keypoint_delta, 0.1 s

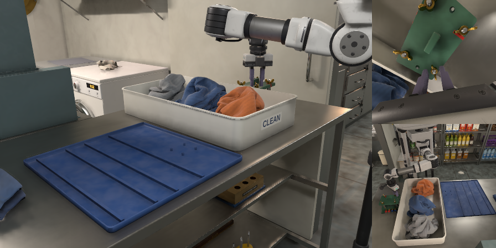R 284 288 1304, 0 100 0, 100 0 4, 28. Base. Camera 403, -1 33 94, 100 3 0

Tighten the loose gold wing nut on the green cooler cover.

R501504500499500499499500499 B500500500
